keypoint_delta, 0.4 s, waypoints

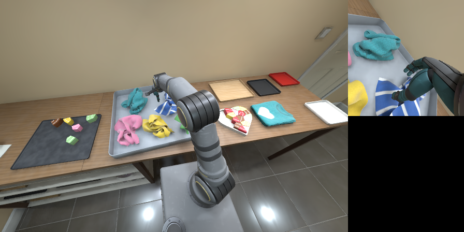R -110 512 556, 1 100 0, -38 0 93, 55, tips 13 6 104, 18 73 105, 4 73 105. Base. Head -10 52. Camera 678, 0 79 62, 100 0 0

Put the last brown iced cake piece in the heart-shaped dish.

R427501502518500506481500495t500501500i500500500m500500500 B500500500
